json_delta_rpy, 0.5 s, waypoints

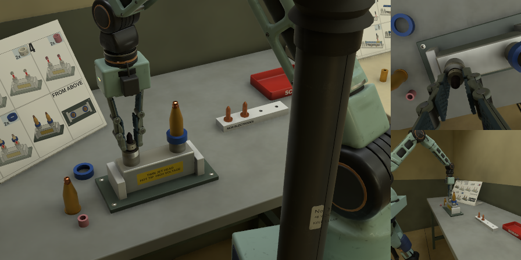R 464 287 139, -1 0 -100, 22 -98 0, 23. Base. Camera -476 335 775, 82 -17 -55, -21 -98 -2

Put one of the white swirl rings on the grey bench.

{"arm": {"position": {"x": 1.7, "y": 20.3, "z": 51.2}, "rotation": {"roll": 0.0, "pitch": -0.1, "yaw": 0.0}, "grip": 0.10}}
